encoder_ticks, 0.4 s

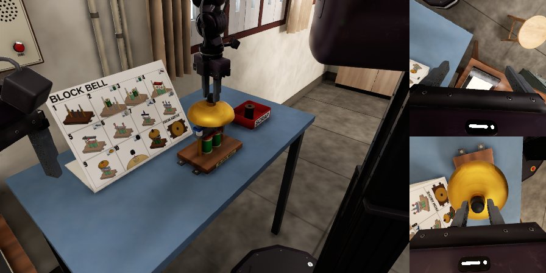R joints 93 40 -113 117 -70 -8 106, 380 -142 1040, 0 0 -100, -86 51 0, 36. L joints -32 124 12 100 -60 24 120, 450 441 1157, 0 0 -100, 0 100 0, 110. Torso joints 919. Base. Camera 180 572 1382, 25 -79 -56, -96 -29 0
3106,2500,758,3381,1254,1962,3258,36,1688,3463,2180,3185,1361,2323,3410,110,919,0,0,2048

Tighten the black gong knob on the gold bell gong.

3161,2474,693,3385,1300,1986,2675,36,1689,3463,2180,3185,1361,2323,3409,110,919,0,0,2048
